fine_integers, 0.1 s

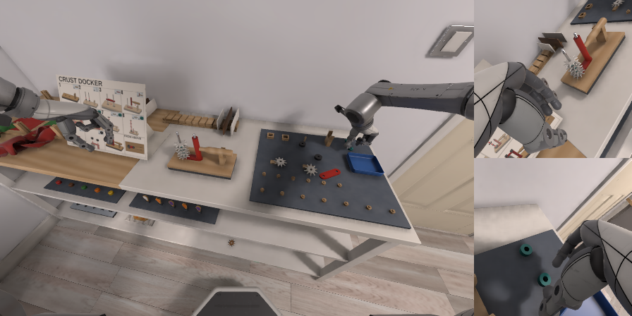R 692 -505 33, 0 0 -100, 31 -95 0, 18, tips 16 27 122, 18 74 124, 7 47 81, -11 43 72. L 511 406 204, 0 0 -100, -78 62 0, 30, tips 15 -28 135, 26 -74 136, 7 -74 135, -11 -44 71. Base. Head 0 46. Camera 136 1 528, 70 0 -72, 0 -100 0
69167,-50515,3321,-31019,-4944,-48,1759,1574,2676,12244,1758,7395,12382,706,4714,8057,-1086,4338,7158,51078,40595,20375,13628,-28306,43,2987,1473,-2756,13468,2554,-7371,13585,665,-7354,13536,-1094,-4374,7104,0,0,0,24,7970

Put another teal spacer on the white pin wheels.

69236,-50489,3019,-31018,-4944,-46,1716,1547,2705,12188,1759,7388,12385,658,4719,8002,-1084,4278,7106,51091,40586,20374,13628,-28303,54,2979,1492,-2757,13470,2552,-7372,13584,663,-7355,13533,-1093,-4381,7103,8,17,2,35,7967
